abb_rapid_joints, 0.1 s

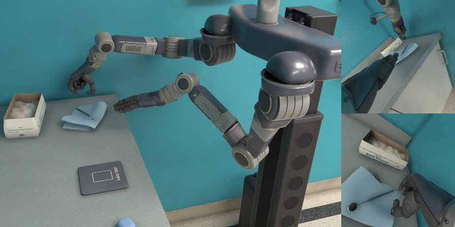R joints 72 77 -77 82 58 -71 34, 541 -463 957, -5 6 -100, 90 -42 -7, 16, tips 17 23 106, 17 65 108, 7 43 74, -10 40 66, -22 39 60. L joints -93 34 33 95 -38 -72 24, 347 -241 940, 21 -19 -96, -85 45 -28, 30, tips 56 -104 74, 26 -144 97, 4 -153 103, -17 -142 101, -40 -121 88. Torso joints 568. Camera 604 929 1584, -26 -85 -46, -96 29 1
T_ROB_R: MoveAbsJ [72.1,76.6,-77.5,81.9,58.2,-71.4,33.8], vmax, fine, tool0;
T_ROB_R: g_MoveTo 16.0;
T_ROB_R: Set_thumb [16.6,23.3,106.5];
T_ROB_R: Set_index [17.4,65.2,108.0];
T_ROB_R: Set_middle [6.6,43.3,73.8];
T_ROB_R: Set_ring [-9.8,40.4,65.9];
T_ROB_R: Set_little [-21.6,38.6,59.9];
T_ROB_L: MoveAbsJ [-92.8,34.1,32.6,94.5,-38.5,-71.8,23.5], vmax, fine, tool0;
T_ROB_L: g_MoveTo 29.8;
T_ROB_L: Set_thumb [55.7,-103.7,74.2];
T_ROB_L: Set_index [26.4,-144.0,96.6];
T_ROB_L: Set_middle [4.0,-153.0,102.6];
T_ROB_L: Set_ring [-17.4,-141.8,101.4];
T_ROB_L: Set_little [-39.6,-120.7,88.1];
Set_torso [568.0];

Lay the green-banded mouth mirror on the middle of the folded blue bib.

T_ROB_R: MoveAbsJ [72.8,75.8,-76.8,81.2,62.2,-69.2,25.1], vmax, fine, tool0;
T_ROB_R: g_MoveTo 8.8;
T_ROB_R: Set_thumb [16.8,26.1,105.3];
T_ROB_R: Set_index [18.4,60.1,105.5];
T_ROB_R: Set_middle [6.6,43.3,72.8];
T_ROB_R: Set_ring [-9.9,40.9,65.5];
T_ROB_R: Set_little [-21.0,39.1,58.9];
T_ROB_L: Set_index [26.3,-144.0,96.7];
T_ROB_L: Set_middle [4.0,-153.1,102.4];
T_ROB_L: Set_ring [-18.1,-145.0,97.3];
T_ROB_L: Set_little [-40.2,-123.0,84.8];
